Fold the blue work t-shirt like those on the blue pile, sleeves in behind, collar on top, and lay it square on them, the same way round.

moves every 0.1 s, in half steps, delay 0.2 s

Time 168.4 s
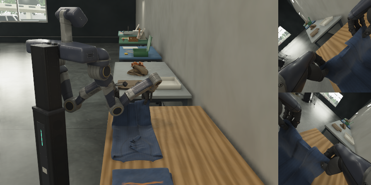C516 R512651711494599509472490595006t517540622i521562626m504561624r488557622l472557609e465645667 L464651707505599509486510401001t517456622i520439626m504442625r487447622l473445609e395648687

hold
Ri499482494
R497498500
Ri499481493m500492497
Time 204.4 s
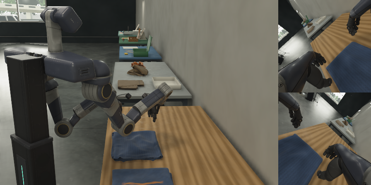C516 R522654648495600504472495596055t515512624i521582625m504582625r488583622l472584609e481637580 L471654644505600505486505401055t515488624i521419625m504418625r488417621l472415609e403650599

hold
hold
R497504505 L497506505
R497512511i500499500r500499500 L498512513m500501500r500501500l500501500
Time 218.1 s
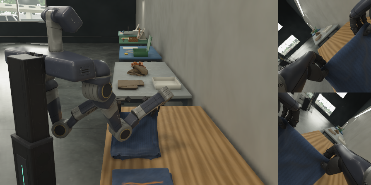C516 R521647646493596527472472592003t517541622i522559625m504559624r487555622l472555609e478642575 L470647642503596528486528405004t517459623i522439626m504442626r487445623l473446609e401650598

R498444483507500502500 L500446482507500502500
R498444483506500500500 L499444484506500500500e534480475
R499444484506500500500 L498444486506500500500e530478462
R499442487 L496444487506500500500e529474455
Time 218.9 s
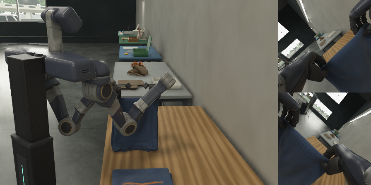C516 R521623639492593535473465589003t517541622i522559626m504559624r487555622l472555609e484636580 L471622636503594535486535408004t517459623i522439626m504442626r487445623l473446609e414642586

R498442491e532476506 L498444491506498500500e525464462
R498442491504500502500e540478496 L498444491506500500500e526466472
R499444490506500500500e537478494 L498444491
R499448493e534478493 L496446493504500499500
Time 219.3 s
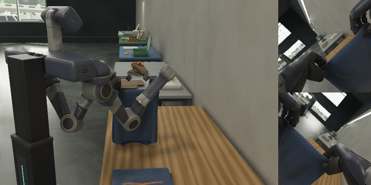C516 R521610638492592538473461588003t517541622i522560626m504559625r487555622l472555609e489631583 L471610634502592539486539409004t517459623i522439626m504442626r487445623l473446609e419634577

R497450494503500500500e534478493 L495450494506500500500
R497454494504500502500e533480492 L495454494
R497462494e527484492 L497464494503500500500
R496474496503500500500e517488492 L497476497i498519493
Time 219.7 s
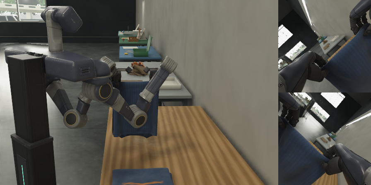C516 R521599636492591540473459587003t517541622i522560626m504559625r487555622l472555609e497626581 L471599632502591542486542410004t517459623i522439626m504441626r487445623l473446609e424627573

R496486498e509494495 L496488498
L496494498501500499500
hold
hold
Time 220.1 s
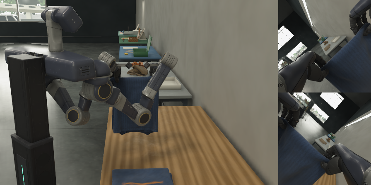C516 R522593635492590542473457586003t517541622i522560626m504559625r487555622l472555609e501624580 L471593632502590543486542411004t517459623i521438626m504442626r487445623l473446609e427624572

hold
hold
hold
hold
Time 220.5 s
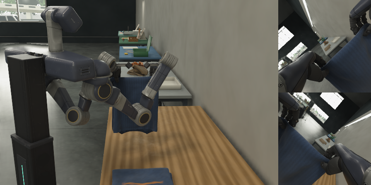C516 R521593636492590542473457586003t517541622i522560626m504559625r487555622l472555609e501624580 L471593632502590543486543411004t517459623i520439626m503442626r487445623l473446609e427624572

hold
hold
hold
hold
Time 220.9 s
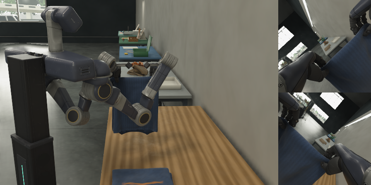C516 R521593636492590542473457586003t517541622i522560626m504559625r487555622l472555609e501624580 L471593632502590543486543411004t517459623i520439626m503442626r487445623l473446609e427624572

hold
hold
hold
R497498500500502500500 L497498505500502500500
R497498497500506500500e505506490 L497498511500506500500
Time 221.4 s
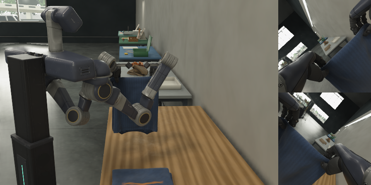C516 R521593636492590542473457586003t517541622i522560626m504559625r487555622l472555609e501624580 L471593632502590543486543411004t517459623i520439626m503442626r487445623l473446609e427624572

R497498497501510499500e507510483 L496500517500510500500
R499498496501514499500 L496500522501514499500
R497496494500518500500e505512479 L498498528501518499500
R496496496500522500500e507514472 L497498532501520499500
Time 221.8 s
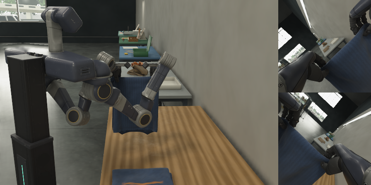C516 R522593635494590543478457587003t517541622i522560626m504559625r487555622l472555609e502625578 L472593634504590543480543412004t517459623i520439626m503442626r487445623l473446609e427624573

R496498496501522499500 L498498531501522499500
R496498496503522500500 L498498531503522500500
R495498497501522501500 L500498533503520500500
R495498497500522500500 L501496534501520499500
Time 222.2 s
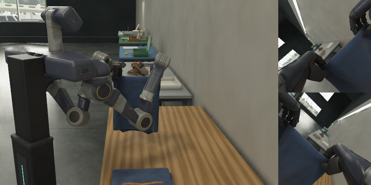C516 R522593634501590544492456590003t517541622i522560626m504559625r487555622l472555609e502628574 L472593641511590542467544416003t517459623i520438626m503442626r487445623l473446609e427626575

R493498495501522499500 L501496534501522499500
R493498495501520499500 L502498533501522499500
R492496497501520499500 L502498533501522499500
R492496497500522500500 L505496533501522499500
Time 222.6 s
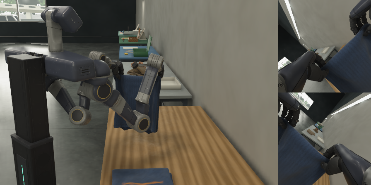C516 R522593634508589544507455589003t516541622i522560626m504559625r487555622l472555609e500630573 L474593648518589541454545423003t518458623i520438626m503442626r487446623l473446609e429626578

R490498498500522500500 L505498533501520499500
R489498497501522499500 L505498533501520499500l500501500e519486518
R489498497501522499500 L507498532500522500500
R489498497500522500500 L507498532499522499500
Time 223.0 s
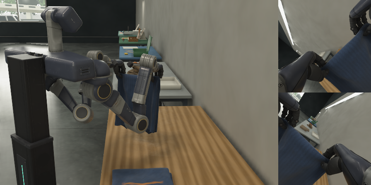C516 R521593633515589543521455587003t516541622i522560626m504559625r487555622l472555609e498632574 L476593656525589538442545432003t518458623i520438626m503442626r487446622l473446609e432625582

R489498499500522500500 L507498532500522497500
R487498501501522499500 L508498530501522499500
R486498499500522497500 L508498530501522499500
R486498499499520499500 L510498532501522499500
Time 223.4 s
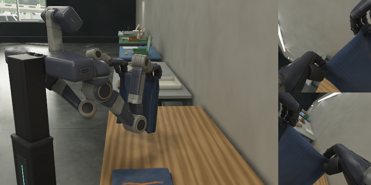C516 R519593633523589540535454582003t516541622i522560626m504559625r487555622l472555609e496633574 L479592662531589534432546443003t519458623i520438626m504442626r487446622l473447609e437621587

R484496501500520500500 L511498530501522499500
R486496502501522499500e483500518 L513498529500522500500
R486498502501522499500e481500517 L513498529499520499500
R483498502500522500500 L513498526500522497500
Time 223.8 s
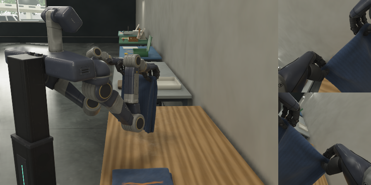C516 R517592633529589536547454575003t516541622i522560626m504559625r487555622l472555609e493633576 L482592669537588529424546455003t520458623i520438626m504442626r487446622l473447609e441618595

R483498502499522499500 L513498526501522499500
R484498503500522497500 L514498525501522499500e514476536
R484498503501522499500 L516498526499522499500
R483498505500522500500 L517498525499522499500
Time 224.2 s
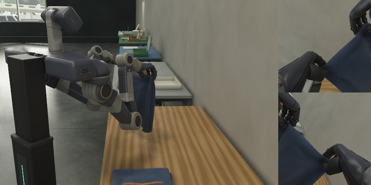C516 R514592633536588531559453566003t516541622i523559626m504559625r487555622l472555609e490633580 L485592675541588523418547468002t520458623i520438626m504443626r487447622l473447609e444614604

R483498508500522500500 L516498524501520499500
R483496508500522497500 L516498524501522499500
R483496505500522497500e480494520 L516498524500522497500
R481498506500522500500e468496524 L517498522500522497500
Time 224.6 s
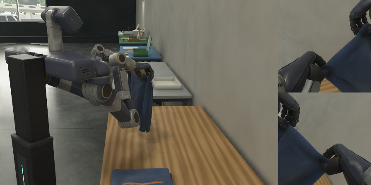C516 R511592635541588525569452555003t516541622i523559626m504559625r487555622l472555609e488631583 L490592680545588516414547482002t520458623i520438626m504443626r487447622l473447609e446609612

R481498509500520500500e462498523 L517498519500522500500
R481498509500520500500e461498522 L517496519500520500500
R483498508500522497500e461496522 L517498519500520497500
R484498509500522497500e462496521 L516498518500520497500
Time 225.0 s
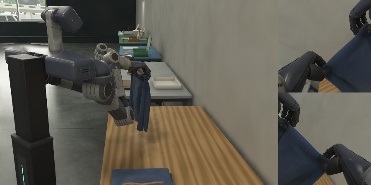C516 R508592637545588519576452544003t515541622i523559626m504559625r487555622l472555609e482630588 L494592685547588508412548497002t521458623i520438626m504443626r487447622l473447609e447605621

R484498509500520500500e468494518 L515498516501518499500
R485498508500516500500e474492513 L515496514501516499500
R488498505499512499500e478496509 L511498509500512500500
R493498501500508500500e483498508 L507498505500508500500
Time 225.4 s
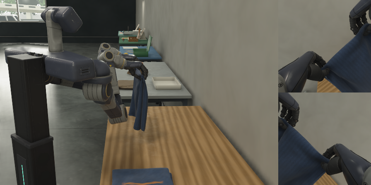C516 R505592639547587511582451531003t515541622i523559626m504559625r487555622l472555609e474629593 L498592689549587502413549510002t521458623i520438626m504443626r487447622l473447609e446600629

R496498498501504499500 L504498502
hold
hold
hold
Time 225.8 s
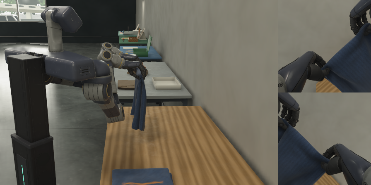C516 R504592640549587509583451527003t515541622i523559626m504559625r487555622l472555609e470628594 L500592690549587499414549514002t521458623i520438626m504443625r487447622l473447609e446598633

hold
B500501497
B500501491
B500502484
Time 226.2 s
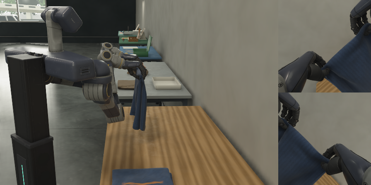C516 R504592640549587509583451527003t515541622i523559626m504559625r487555622l472555609e470628594 L500592690549587499414549514002t521458623i520438626m504443625r487447622l473447609e446598633

B500503477
B500505470
B500506463
B500506457
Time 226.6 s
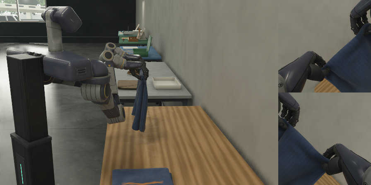C516 R507592635549587506584451523003t515541622i523559626m504559625r487555622l472555609e471628592 L506592685549587496415549519002t522457623i520438626m504443625r487447622l473447609e448598631

B500507451
B500508446
B500509440
Rm500492497 B500509435
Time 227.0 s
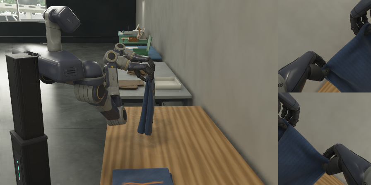C516 R515592622550587500586451511003t515541622i523559626m504559625r487555622l472555609e473628585 L521592672548587489418549530001t522457623i520438626m504444625r487447622l473447609e455598627

B500510431
Rr501498500 B501511428
Rt503523489i497483493 B501511424
L497498500 B500512421
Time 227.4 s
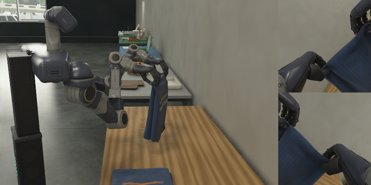C516 R522592601549587490587451493003t515541622i523559626m504559625r487555622l472555609e473628574 L538592649545587480426549546001t522457623i520438626m504444625r487448622l473447609e465598618

B500512419
B501512417
Rr500498499 B501512416
B500512416
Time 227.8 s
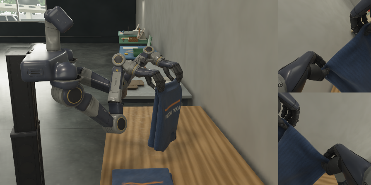C516 R526592575545587478583451473003t514541622i520559625m504559625r488555623l472555609e472628561 L552592618539587470439549563001t523457622i520438626m504444625r487448622l473447609e474598606

B500512416
B500512417
B501512418
B501512420
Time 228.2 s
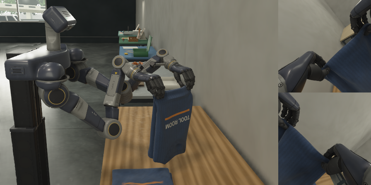C516 R522592547538587468573451453003t514541622i519559625m504558625r487555622l472555609e467628547 L559592582530587461457549576000t523457622i520438626m504444625r487448622l473447609e480598590

B500512423
B500511426
B500510430
B500510434
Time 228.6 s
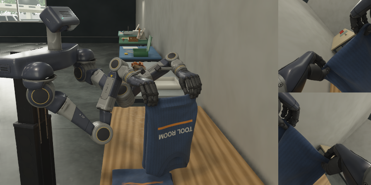C516 R513592523529587460560451437003t514541622i519559625m504558625r487555622l472555609e459628536 L557592548520587455476549584000t524457622i520438626m504445625r487448622l473447609e482598575

B500509438
B500508443
B500507449
B500507455
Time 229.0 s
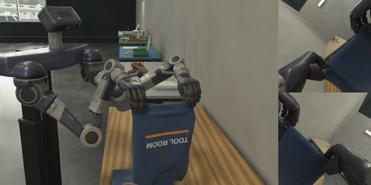C516 R501592505520587455546451426003t514541622i519559625m504558625r487555622l472555609e450628528 L549592521510587452493549587000t524456622i520438626m504445625r487448622l473447609e481598561

B500506461
B500505467
B500504474
B500503481
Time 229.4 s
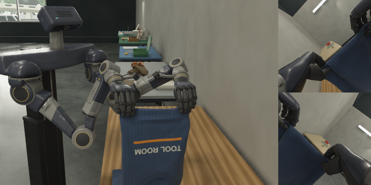C516 R491592495514587453536451421003t514541622i519559625m504558625r487555622l472555609e443628524 L540592504504587451505549587000t525456622i520439626m504445625r487448622l473447609e478598553

B500502488
B500501494
hold
hold
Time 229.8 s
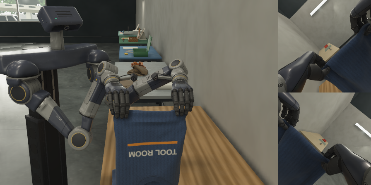C516 R487592491512587452532451419003t514541622i519559625m504558625r487555622l472555609e440628523 L537592498502587451509549587000t525456622i520439626m504445625r487448622l473447609e477598549

hold
hold
hold
hold
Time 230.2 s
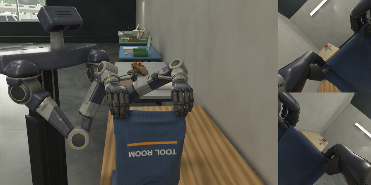C516 R487592491512587452532451419003t514541622i519559625m504558625r487555622l472555609e440628523 L537592498501587451509549587000t525456622i520439626m504445625r487448622l473447609e477598549

hold
hold
hold
hold
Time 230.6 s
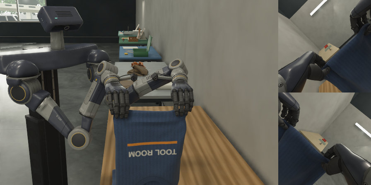C516 R487592491512587452532451419003t514541622i519559625m504558625r487555622l472555609e440628523 L537592498501587451509549587000t525456622i520439626m504445625r487448622l473447609e477598549

hold
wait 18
R496500496 L497500494
R498500489e497506508 L496500487
R497502481e495508515 L497502479500502500500
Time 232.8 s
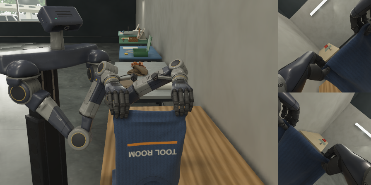C516 R487592491512587452532451419003t514541622i519559625m504558625r487555622l472555609e440628523 L537592498502587451509549587000t525456622i520439626m504445625r487448622l473447609e477598549

R496504474500502500500e493510517 L497502473
R496504469e493510517 L498504467
R495506467497502500500e493510517 L498504464497502500500
R495506464e494510511 L498504462
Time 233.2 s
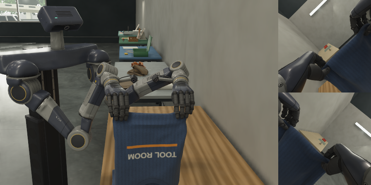C516 R487593486511587452531451419003t514541622i519559625m504558625r487555622l472555609e439630525 L537593492501587451510549587000t525456622i520439626m504445625r487448622l473447609e477597549

R495506464499504499500e494506503 L498504462
R496506463 L496504460499502499500
R495506461 L496506460
R495506461497502500500 L498506462
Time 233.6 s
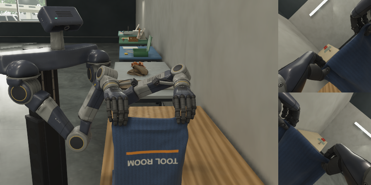C516 R487594478511586451529450419003t514541622i519559625m504558625r487555622l472555609e438632527 L536594483500587450511549586000t525456622i520439626m504445625r487448622l473447609e477596548

R494506463 L498504462497502500500
R495504464 L498504462
R496504463500504500500 L498504462
R495506461 L498504462497502500500
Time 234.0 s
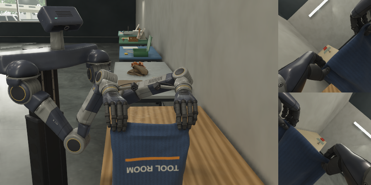C516 R486596470510586450529449419003t514541622i519559625m504558625r487555622l472555609e436633524 L536596474499586449513550585000t525456622i520439626m504445625r487448622l473447609e478594548

R495506461499502499500 L498504462
R495504464497502500500 L498504464499502499500
R495504467 L498504464499502499500
R496504469499502499500 L498502467
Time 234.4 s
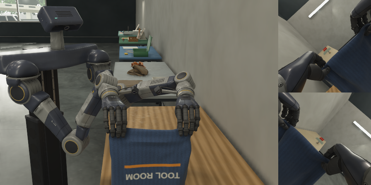C516 R486597462509586449527449418003t514541622i519559625m504558625r487555622l472555609e435633521 L536597465498586449514551585000t525456622i520439626m504445625r487448622l473447609e481591549

R496504471499502499500 L499502472
R496504477 L498500480497500500500
R495502486500502500500 L498502489
hold
